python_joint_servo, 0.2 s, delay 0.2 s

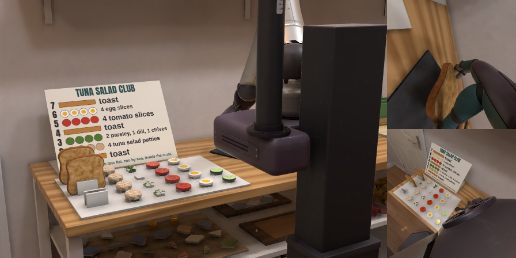R joints 30 59 13 94 0 -19 -62, 634 -209 82, 20 -50 -84, 92 38 -1, 96, tips 16 -18 119, 22 106 123, 4 99 125, -12 123 111, -29 119 90. Torso joints 855. Base. Camera -831 708 529, 87 -44 -24, -45 -89 -1
arm.servo_j([0.526, 1.027, 0.222, 1.645, -0.003, -0.331, -1.075])
arm.gripper.move(0.096)
arm.move_thumb(0.016, -0.018, 0.119)
arm.move_index(0.022, 0.106, 0.123)
arm.move_middle(0.004, 0.099, 0.125)
arm.move_ring(-0.012, 0.123, 0.111)
arm.move_little(-0.029, 0.119, 0.090)
torso.move(0.855)
base.move(0.000, 0.000, 0.000)

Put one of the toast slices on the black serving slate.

arm.servo_j([0.736, 1.215, 0.392, 1.392, -0.257, -0.157, -1.076])
arm.gripper.move(0.091)
arm.move_thumb(0.016, -0.012, 0.121)
arm.move_index(0.022, 0.101, 0.124)
arm.move_middle(0.004, 0.094, 0.125)
arm.move_ring(-0.013, 0.123, 0.110)
arm.move_little(-0.029, 0.120, 0.090)
